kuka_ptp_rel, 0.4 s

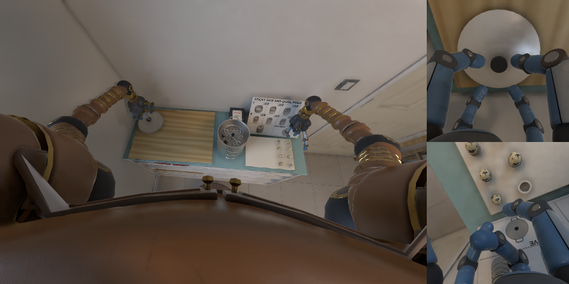R joints 58 61 -106 60 71 -78 -9, 615 -526 105, -26 -3 -97, 91 33 -25, 96, tips 0 -141 158, 24 0 179, 0 -26 113, -25 0 179. L joints 64 60 -100 60 67 -68 48, 668 585 123, 0 0 -100, -70 -71 0, 64, tips 0 42 179, 41 0 179, 0 -41 179, -41 0 179. Torso joints 649. Base. Camera 98 6 1050, 39 4 -92, 10 -100 0

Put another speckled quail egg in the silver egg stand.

R: PTP_REL {A1 -0.62, A2 -0.57, A3 0.18, A4 -1.36, A5 -0.17, A6 0.49, A7 -0.55}
R: GRIP(95.3)
L: PTP_REL {A1 -0.09, A2 0.00, A3 0.03, A4 -0.13, A5 0.04, A6 0.00, A7 -0.05}
L: GRIP(63.8)
